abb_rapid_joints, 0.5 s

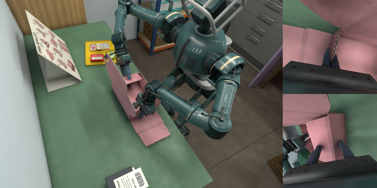R joints 106 61 -109 120 -63 45 -130, 413 -115 81, 11 66 -74, -1 -75 -66, 60. L joints 89 36 -92 111 75 -83 71, 462 108 17, 25 -2 -97, -8 -100 0, 2. Torso joints 258. Base. Camera 767 487 823, -38 -49 -79, -84 54 7
T_ROB_R: MoveAbsJ [106.3,60.7,-108.7,119.6,-63.4,45.0,-130.1], vmax, fine, tool0;
T_ROB_R: g_MoveTo 59.5;
T_ROB_L: MoveAbsJ [89.2,36.2,-91.9,110.6,75.1,-83.1,70.9], vmax, fine, tool0;
T_ROB_L: g_MoveTo 2.5;
Set_torso [258.1];
Set_base [0.0,0.0,0.0];

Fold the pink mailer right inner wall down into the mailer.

T_ROB_R: MoveAbsJ [113.8,46.8,-115.0,117.6,-74.0,54.3,-112.2], vmax, fine, tool0;
T_ROB_R: g_MoveTo 51.2;
T_ROB_L: MoveAbsJ [88.6,36.1,-92.2,110.0,75.1,-82.5,70.5], vmax, fine, tool0;
T_ROB_L: g_MoveTo 0.4;
Set_torso [256.6];
Set_base [-0.1,0.1,0.0];
